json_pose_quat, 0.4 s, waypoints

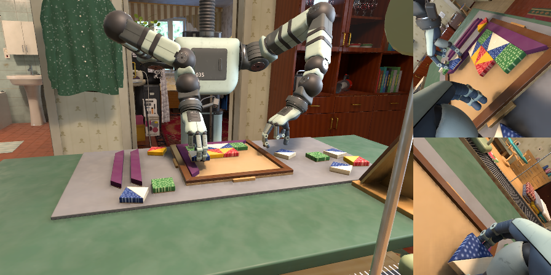R 547 -90 52, 0 1 -100, 100 7 0, 45, tips 13 10 104, 20 68 105, 6 68 105, -9 36 47. L 470 163 52, 0 -1 -100, -24 97 -1, 59, tips 13 -3 105, 20 -75 105, 5 -75 105, -8 -34 55. Base. Camera 1229 -171 297, -95 14 -28, 14 99 1
{"right": {"position": [0.547, -0.090, 0.052], "rotation": [0.002, -0.682, -0.732, -0.003], "gripper": 0.045, "thumb": [0.013, 0.010, 0.104], "index": [0.020, 0.068, 0.105], "middle": [0.006, 0.068, 0.105], "ring": [-0.009, 0.036, 0.047]}, "left": {"position": [0.470, 0.163, 0.052], "rotation": [0.000, -0.123, 0.992, -0.003], "gripper": 0.059, "thumb": [0.013, -0.003, 0.105], "index": [0.020, -0.075, 0.105], "middle": [0.005, -0.075, 0.105], "ring": [-0.008, -0.034, 0.055]}, "base": [0.000, 0.000, 0.000]}

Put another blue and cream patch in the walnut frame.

{"right": {"position": [0.544, -0.070, 0.051], "rotation": [0.002, -0.672, -0.741, -0.002], "gripper": 0.030, "thumb": [0.014, 0.028, 0.102], "index": [0.019, 0.058, 0.104], "middle": [0.005, 0.058, 0.103]}, "left": {"position": [0.480, 0.274, 0.052], "rotation": [-0.002, -0.171, 0.985, 0.000], "ring": [-0.008, -0.034, 0.056]}}
